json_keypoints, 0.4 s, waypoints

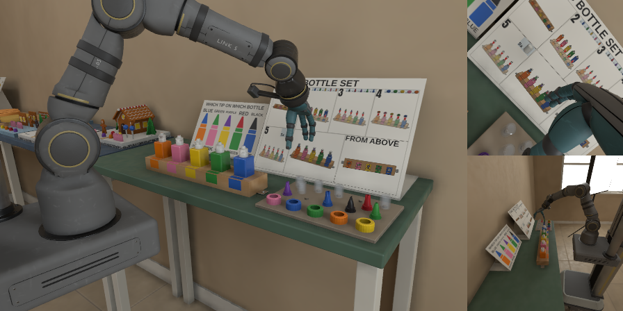R 529 -162 133, -1 1 -100, 98 19 0, 81, tips 13 -11 103, 20 89 104, 5 89 105. Base. Camera -98 -661 329, 62 74 -28, 76 -65 -4
{"arm": {"points": [530.1, -162.2, 252.8, 480.1, -171.0, 133.0, 578.9, -152.0, 132.6], "thumb": [12.6, -10.6, 103.0], "index": [19.7, 88.9, 103.9], "middle": [5.3, 89.3, 105.0]}, "base": [0.0, 0.0, 0.000]}

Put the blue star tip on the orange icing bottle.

{"arm": {"points": [515.8, -213.2, 216.9, 477.0, -219.9, 97.1, 553.2, -205.2, 96.7], "thumb": [12.7, 7.0, 104.4], "index": [19.6, 71.6, 105.2], "middle": [5.3, 75.6, 104.9]}, "base": [0.0, -0.3, 0.000]}
